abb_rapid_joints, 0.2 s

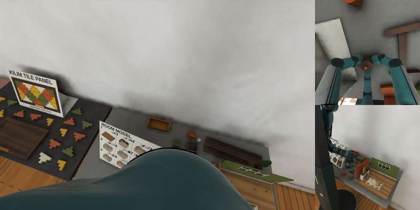R joints 66 -22 95 44 -96 69, 204 -50 20, 6 17 -98, -73 -66 -15, 28, tips 0 -22 152, 18 11 152, -20 11 152. Torso joints 839. Base. Camera 98 17 922, 54 13 -83, 24 -97 0
MoveAbsJ [66.2,-21.7,95.4,44.1,-95.9,68.8], vmax, fine, tool0;
g_MoveTo 27.7;
Set_thumb [0.0,-22.2,151.7];
Set_index [18.3,10.6,152.3];
Set_middle [-19.9,11.5,151.6];
Set_torso [839.4];
Set_base [0.0,0.0,0.0];

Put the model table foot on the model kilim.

MoveAbsJ [66.4,-21.8,95.6,44.1,-96.1,68.7], vmax, fine, tool0;
g_MoveTo 11.5;
Set_thumb [0.0,-9.7,147.0];
Set_index [2.7,1.8,143.6];
Set_middle [-4.3,2.7,144.0];
